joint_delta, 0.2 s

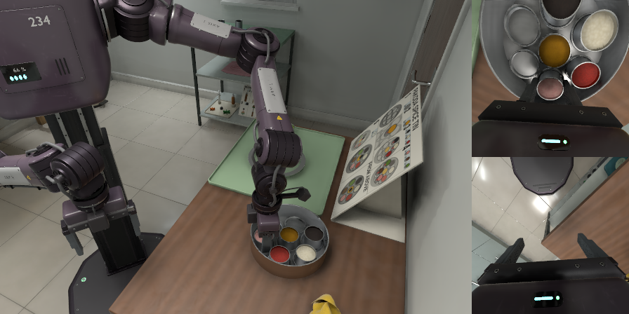R joints 6 -4 -41 106 2 -114 40, 374 36 132, 0 0 -100, 0 100 0, 110. L joints 55 62 -79 83 -68 -13 -5, 454 385 33, 0 0 -100, 93 -37 0, 49. Torso joints 830. Base. Camera 883 113 689, -72 33 -61, 42 91 -1

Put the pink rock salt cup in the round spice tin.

R500500500501500500500500 L500503501506498500503514 B500500500
